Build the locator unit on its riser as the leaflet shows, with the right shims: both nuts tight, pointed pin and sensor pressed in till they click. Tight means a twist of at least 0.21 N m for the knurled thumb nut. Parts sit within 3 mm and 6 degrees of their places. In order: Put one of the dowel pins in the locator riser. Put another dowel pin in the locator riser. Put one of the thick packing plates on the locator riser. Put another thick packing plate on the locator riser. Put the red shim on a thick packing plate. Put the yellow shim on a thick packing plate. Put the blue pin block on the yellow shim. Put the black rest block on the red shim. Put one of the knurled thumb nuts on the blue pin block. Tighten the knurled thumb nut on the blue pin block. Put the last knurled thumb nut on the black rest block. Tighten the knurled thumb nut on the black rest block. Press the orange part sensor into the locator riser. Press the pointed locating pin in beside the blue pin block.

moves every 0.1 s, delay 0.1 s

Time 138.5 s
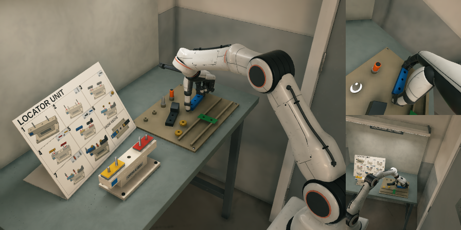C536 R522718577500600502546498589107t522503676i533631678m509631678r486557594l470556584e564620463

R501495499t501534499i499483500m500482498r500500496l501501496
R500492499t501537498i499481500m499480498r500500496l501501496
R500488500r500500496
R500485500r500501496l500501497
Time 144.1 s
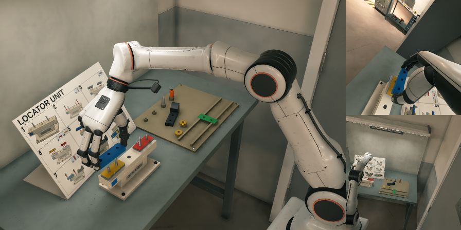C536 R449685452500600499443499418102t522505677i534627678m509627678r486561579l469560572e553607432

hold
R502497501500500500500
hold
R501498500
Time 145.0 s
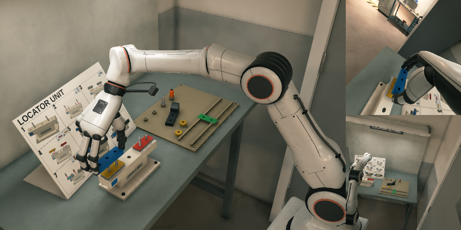C536 R449686451500600499444499417102t522504677i534627678m509627678r486561579l469560572e553607432

hold
hold
R501500500500499500500
R501501500
R501501500
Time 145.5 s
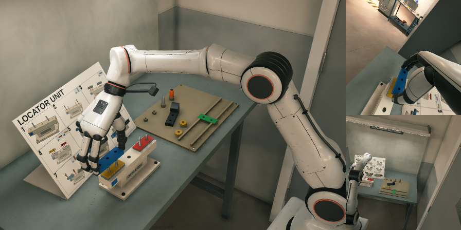C536 R449687451500600499444499417102t522504677i534627678m509627678r486561579l469560572e553607433

hold
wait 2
R501498499
hold
R501500499
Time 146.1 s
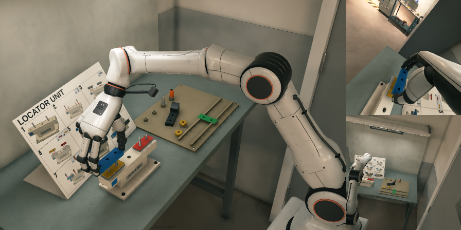C536 R449687451500600499444499417102t522504677i534627678m509627678r486561579l469560572e553608433

R501501500
R501502500
R501501500
R502500500
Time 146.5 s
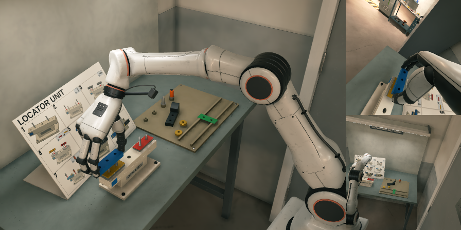C536 R448689451501600499444499417102t522504677i534627678m509627678r486561579l469560572e552608433

hold
hold
R501497500
R501498500500499501500
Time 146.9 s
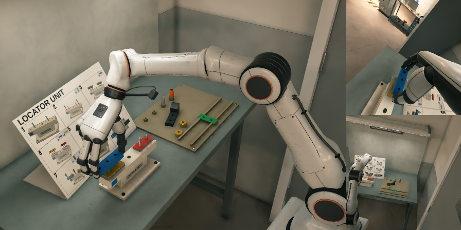C536 R448689451500600499444499417102t522504677i534627678m509627678r486561579l469560572e552608433

R502499500
R502501500500498500500
R502501500
R502502500
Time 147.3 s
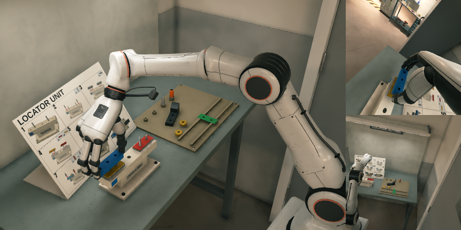C536 R448690451500600499446499416102t522504677i534627678m509627678r486561579l469560572e552608433

R502502500
R501501500
R501501501
R501501501
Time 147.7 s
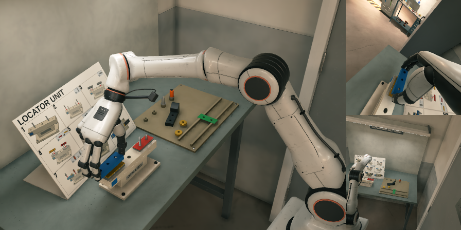C536 R448692451500600499446499416102t522504677i534627678m509627678r486561579l469560572e552609433

hold
R501499500
hold
hold
R501500500
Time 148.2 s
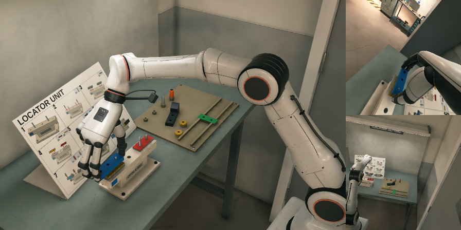C536 R448693451500600499446499416102t522504677i534627678m509627678r486561579l469560572e551609433

R501503500
R501505500
R502505500
R502503500
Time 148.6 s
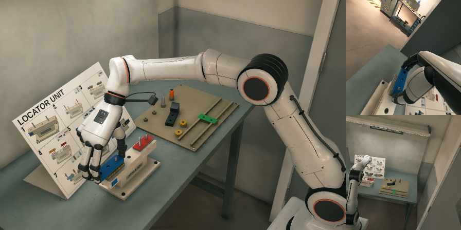C536 R448695451500600499446499416102t522504677i534627678m509627678r486561579l469560572e551609433

R502501500
hold
hold
R501498500
hold
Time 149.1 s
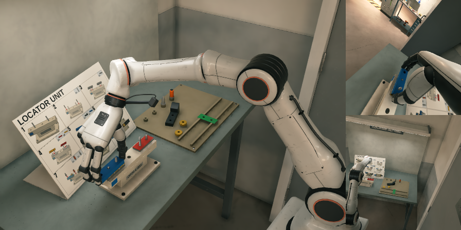C536 R449696451500600499446499416102t522504677i534627678m509627678r486561579l469560572e551609434

R501499500t501528499i499486500m500486499
Rt500509500i500495500m500495500
Rt500499500i500501500m500501500
Rt500499500i500501500m500501500
Rt500499500i500502500m500502500
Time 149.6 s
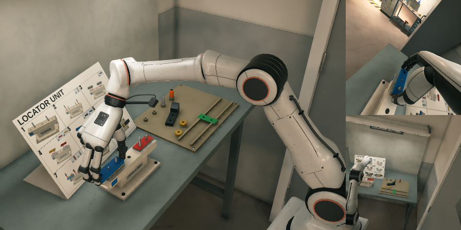C536 R448696451500600499446499416105t522502677i534628678m509629678r486561579l469560572e551609434

Rt500499500i500502500m500502500
Rt500495500i500506500m500507500r500499502l500499502
Rt500492500i500508500m500508500
Rt500495500r500497509l501497507
Rr500498506l501498504
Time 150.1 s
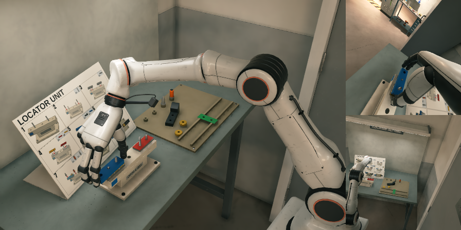C536 R448696451500600499446499416121t522495677i534636678m509637678r486560581l468558574e551609434

R502498500l501498508
R502492500r500500503
R501485500l501499506
R501477500r500500503
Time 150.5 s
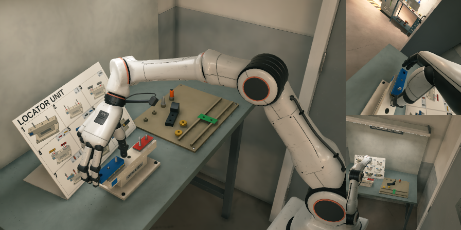C536 R448694451500600499446499416122t522495677i534638678m509638678r486558589l469556582e551609433

R501474500r500500503
R501481500r500500503
Rr500500503
R501499500
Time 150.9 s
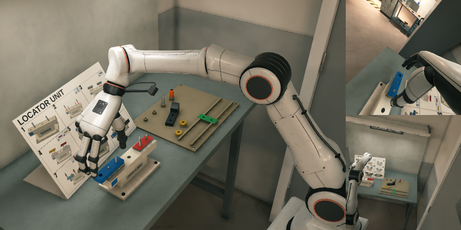C536 R448686451500600499446499416122t522495677i534638678m509638678r486558592l470555585e552608433

hold
R503499502t500503500i500498500m500497500
R509498515500503500500t500509500i500492500m500491500
R516497530500507500500t499512500i500488500m500488500
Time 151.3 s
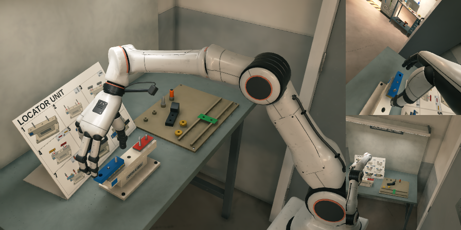C536 R449686452500600499446499416118t522497677i534636678m509636678r486558594l470555585e552608433

R521497542499511501500t499512500i500489500m500488500
R524498547499515500500t500512500i500488500m500488500
R525498549500517500500t500511500i500488500m500488500
R525498547501517500500t500510500i500488500m500488500
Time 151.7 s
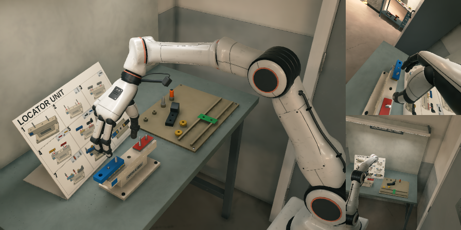C536 R458685470500600497431498428087t521512677i534620678m509620678r486558594l470555585e558606437

R526500547501517500500t500510500i500488500m500488500
R526500548501517500500t500510500i500488500m500488500
R526502548501516500500t500509500i500489500m500490500
R526502548501516500500t500509500i500494500m500495500
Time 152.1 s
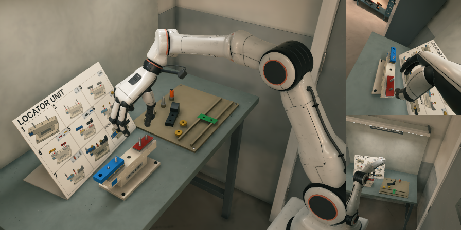C536 R468686491499600498415498448058t521525677i534604678m509604678r486558594l470555585e565604441

R525504549501517500500t500502500
R525506549501517500500t501513497i499492498m499492498r500500497l500501497
R525508548501517500500t500502500i500499500m500499500r500499500l501500500
R524509546502517500500t500507499i500497499m500497499r500500499l500500499
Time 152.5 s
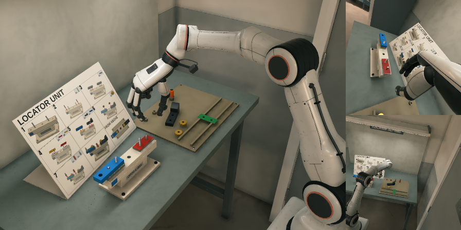C536 R479688512498600497404498471040t522535675i533596677m509597677r486558592l470556583e570604446

R523511546502516499500t499496501i500504501m500504501r500500502l500500501
R523513546502516499500l500500501
R522517546501517500500i500503501
R521521544501517500500
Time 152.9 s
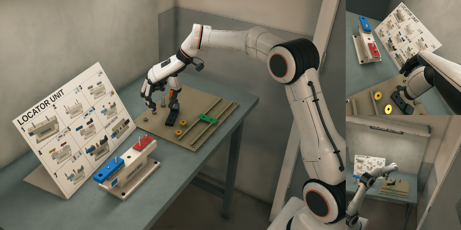C536 R490695535498600498400498499046t521533676i533600678m509600678r486557594l470555585e574608454

R519527540502517500500
R517531533502516500500
R511531521502512500500
R506527512502509500500
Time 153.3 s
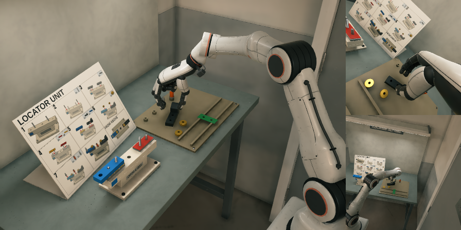C536 R497706549498600498402499520046t521533676i533600678m509600678r486557594l470555585e575611459

R502516504
R501505500
hold
R499499498501500500500
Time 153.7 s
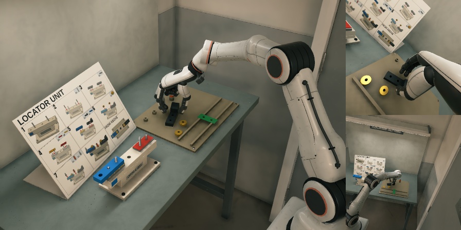C536 R498712552498600499403499526046t521533676i533600678m509600678r486557594l470555585e574612461

hold
R500500499
R501503499
R501508498501500500500
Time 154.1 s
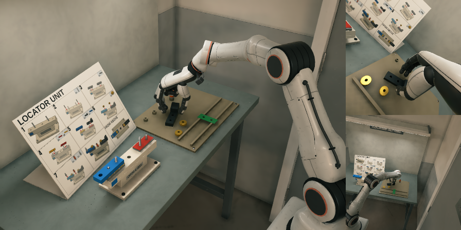C536 R498712552498600500403498526046t521533676i533600678m509600678r486557594l470555585e574612460

R501510499
R501510499
R501508499
R501505499
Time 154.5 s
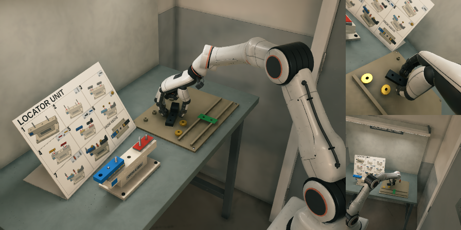C536 R498717551498600501403498526046t521533676i533600678m509600678r486557594l470555585e574613461

hold
R501500499
hold
hold
hold
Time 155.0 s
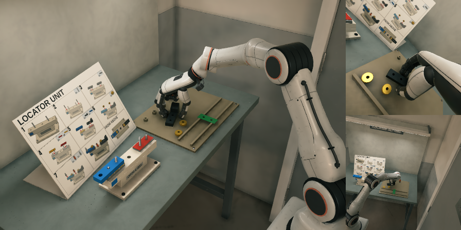C536 R498718551498600501403498526046t521533676i533600678m509600678r486557594l470555585e574613461

hold
R500499499
hold
hold
R500499499
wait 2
Rt500505500i500494499m500495500
hold
Ri500495500m500495500
Rt500503500i500497500m500495500
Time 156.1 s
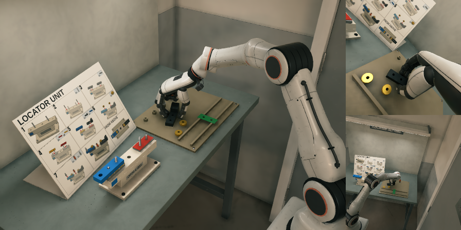C536 R498718551498600501403498526037t521537676i533595677m509596678r486557594l470555585e574613461

Rt500503500i500497500m500495500
Ri500496500m500495500
Rt500503500i500496500m501500500
Rt500504500i500499500m500501500
Rt501504499i500498499m500497499r500500499
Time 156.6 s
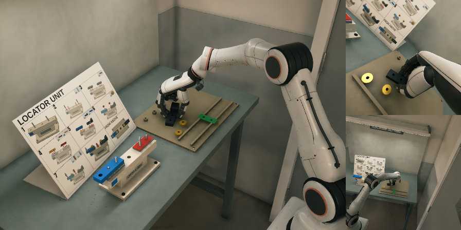C536 R498718551498600501403498526030t521541677i534591678m509592678r486557594l470555585e574613461

Rt502518495i499491497m499489496r500500496l501501497
R501498499t503530490i498484495m499483494l501501496
R501495499t503534488i497482495m499482493r500500496
R501491499t503534488i497482495r500500496l501501496
R501487500t503535487r500500496
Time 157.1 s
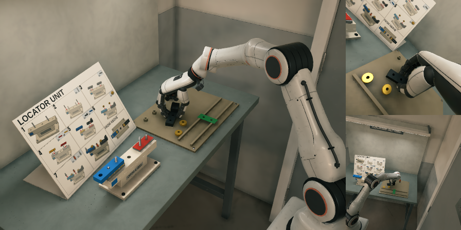C536 R498718551499600501403498526026t521542676i533589677m509590678r486557590l470556581e574613461

R501483500m499483492r500501496l501501497
R501479500i498482494r500501496l500501497
R500481500
Rr499501496l500501497
